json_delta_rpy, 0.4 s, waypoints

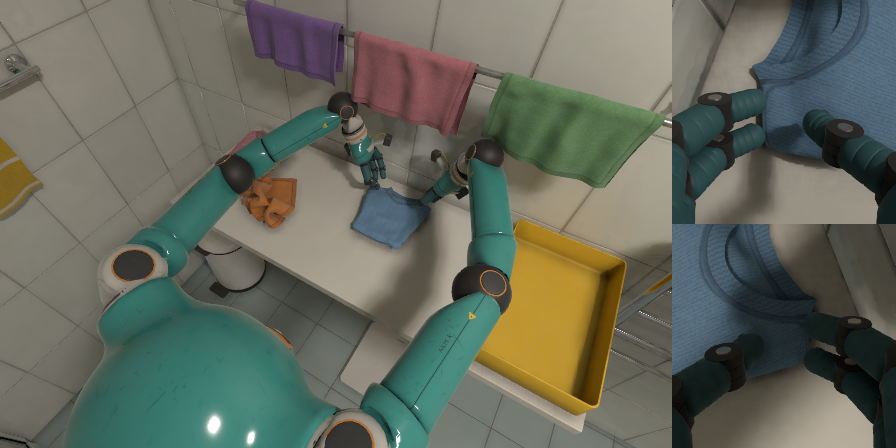R 700 -53 911, 7 43 -90, 96 -26 -4, 22, tips 0 -20 146, 12 19 147, -12 19 146. L 684 92 911, 13 -39 -91, -92 -38 3, 21, tips 0 20 145, 12 -18 147, -12 -19 146. Base. Camera 35 -258 1667, 48 37 -79, 58 -81 -2

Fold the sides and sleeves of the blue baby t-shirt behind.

{"right": {"position": {"x": 1.0, "y": -0.1, "z": -3.9}, "rotation": {"roll": 0.5, "pitch": 0.2, "yaw": 0.2}, "thumb": {"thumb_x": 0.0, "thumb_y": 0.0, "thumb_z": -0.6}, "index": {"index_x": 0.0, "index_y": -0.1, "index_z": 0.1}, "middle": {"middle_x": 0.0, "middle_y": 0.0, "middle_z": 0.4}}, "left": {"position": {"x": 1.3, "y": 0.1, "z": -3.3}, "rotation": {"roll": -0.2, "pitch": 0.7, "yaw": -0.3}, "thumb": {"thumb_x": 0.0, "thumb_y": 0.5, "thumb_z": 0.1}, "index": {"index_x": 0.0, "index_y": -0.4, "index_z": 0.1}, "middle": {"middle_x": 0.0, "middle_y": 0.2, "middle_z": 0.1}}, "base": {"forward": 0.0, "left": 0.3, "turn_left": 0.0}}
